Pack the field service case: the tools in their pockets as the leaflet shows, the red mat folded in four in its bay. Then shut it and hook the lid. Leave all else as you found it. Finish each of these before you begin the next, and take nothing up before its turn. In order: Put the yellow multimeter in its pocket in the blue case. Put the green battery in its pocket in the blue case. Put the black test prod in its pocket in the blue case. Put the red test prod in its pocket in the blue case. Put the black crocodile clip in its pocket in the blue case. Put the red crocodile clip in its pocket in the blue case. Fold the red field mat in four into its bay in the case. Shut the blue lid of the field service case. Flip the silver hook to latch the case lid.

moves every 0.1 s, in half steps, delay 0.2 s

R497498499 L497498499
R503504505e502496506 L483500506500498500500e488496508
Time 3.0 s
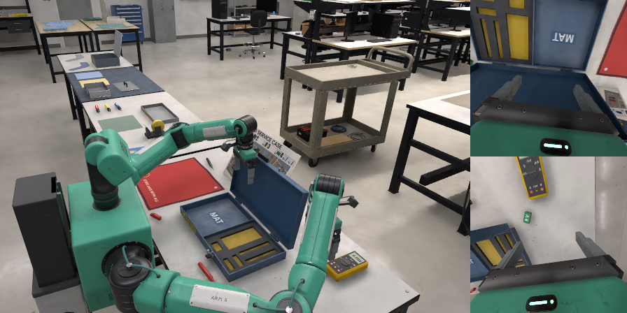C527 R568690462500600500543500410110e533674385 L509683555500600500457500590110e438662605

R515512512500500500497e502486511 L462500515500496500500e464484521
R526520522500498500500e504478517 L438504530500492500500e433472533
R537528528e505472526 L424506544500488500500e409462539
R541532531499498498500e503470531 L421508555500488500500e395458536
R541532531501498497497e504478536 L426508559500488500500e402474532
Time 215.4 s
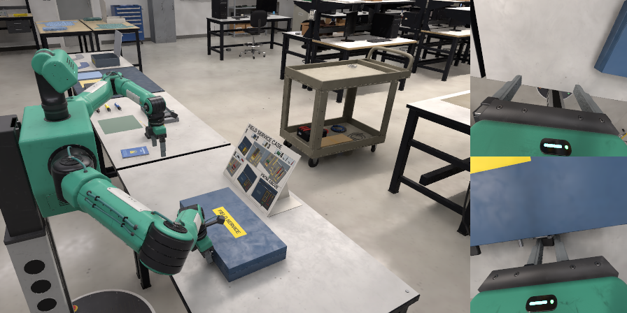C527 R478732490522597513552500414023e463637400 L413683608499600500551500414110e348624674

R497488502
R497490502
R498492504
R496490505
R496490505
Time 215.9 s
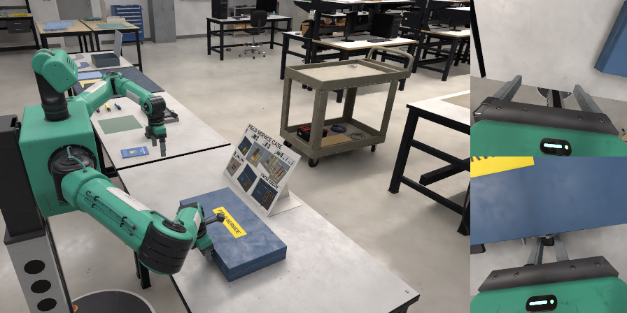C527 R478730490522597513552500415023e462636399 L413683608499600500551500414110e348624674

R494492506
R494494506
R494494506
R493492507500500500509
R493492507
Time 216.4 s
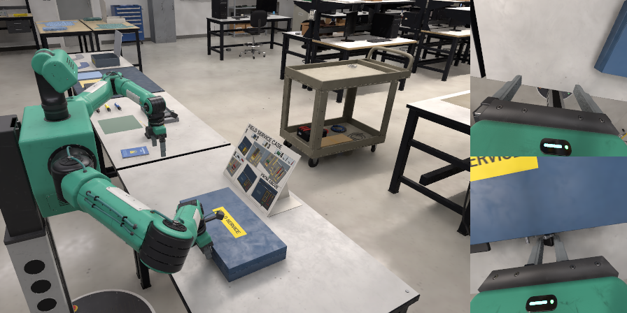C527 R477728491522597513552500415022e463636400 L413683608499600500551500414110e348624674

R493494507500500500509
R494494509e510494512
R492494510500500500497
R493494507500500500496
R493496507
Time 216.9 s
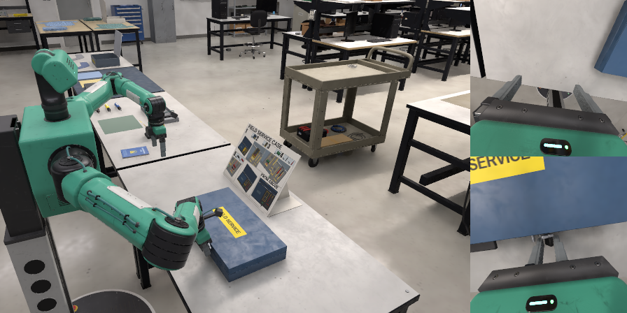C527 R476727493523596513552500414018e464635401 L413683608499600500551500414110e348624674

R494496506500500500497
R494496506
R494498506500500500497
R494498506
R495498503500500500497
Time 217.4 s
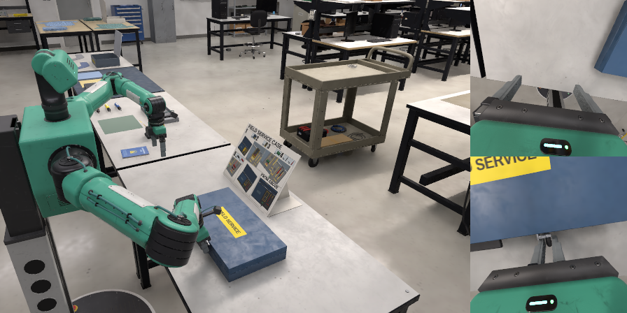C527 R475726495522597513552500414012e465635403 L413683608499600500551500414110e348624674

R496498505
hold
R497498499
hold
hold
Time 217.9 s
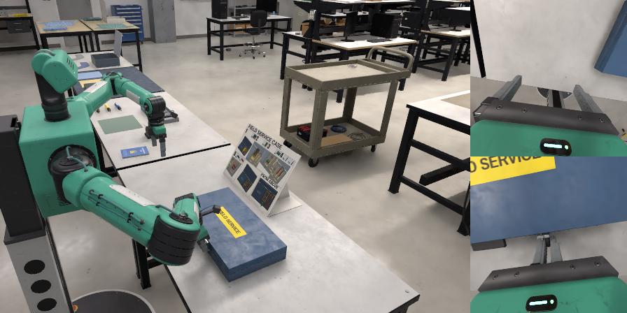C527 R474726497522597513552500414008e466635404 L413683608499600500551500414110e348624674

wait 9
R496498500
hold
R495498503
R493498504
hold
hold
hold
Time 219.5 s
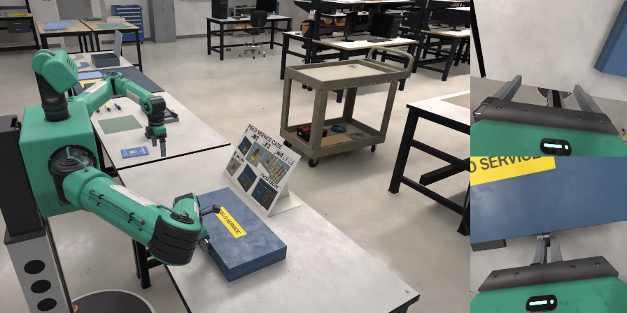C527 R474726497523597513551499414008e467635405 L413683608499600500551500414110e348624674

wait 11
R495498503500498500524
R496498500
hold
hold
hold
hold
hold
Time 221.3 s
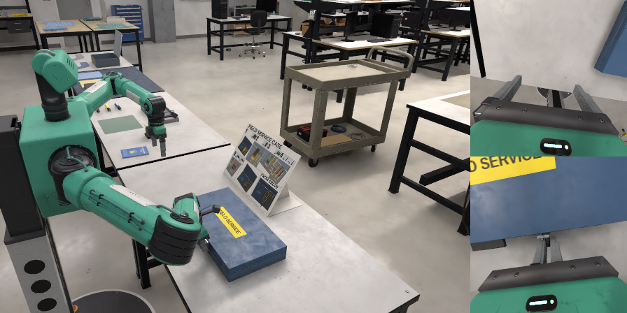C527 R474726497523597513552499415016e467635405 L413683608499600500551500414110e348624674

hold
hold
R493486497500500500505
R488472493500500500517
R485460491
R482450490501500502515
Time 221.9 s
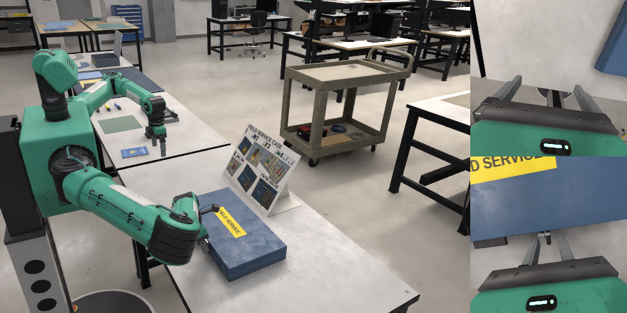C527 R473724496522597513552499415047e466635404 L413683608499600500551500414110e348624674

R481446486498500504500
R482444483496500505515
R485448481497500507500e481476481
R489450479497500507514
R488452477494500506500
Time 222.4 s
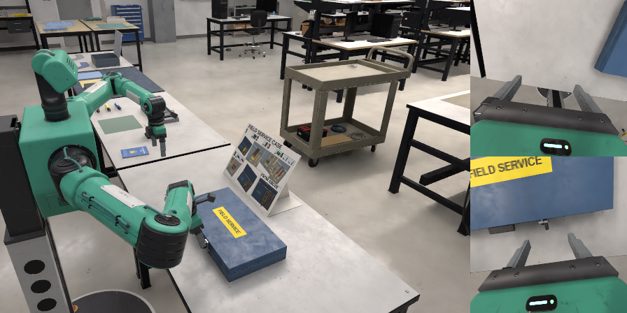C527 R468710493520597512552500415079e461631398 L413683608499600500551500414110e348624674

R488454474494500506512
R494458475497500507500
R497464476497500507505
R497472481
R499480487498500501500
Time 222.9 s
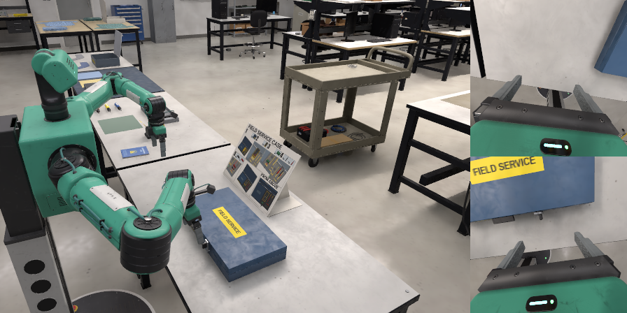C527 R466698486514599509552500415110e454627391 L413683608499600500551500414110e348624674

R498488494
hold
hold
hold
R497498499
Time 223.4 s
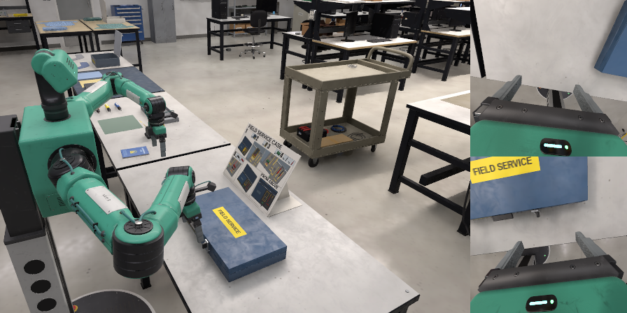C527 R466695484512599508552500415110e451627388 L413683608499600500551500414110e348624674

hold
hold
hold
hold
hold
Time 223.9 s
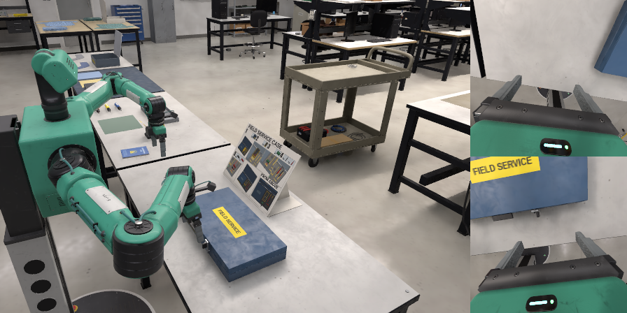C527 R466695484512599508552500415110e451627388 L413683608499600500551500414110e348624674

hold
hold
hold
hold
hold
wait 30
done
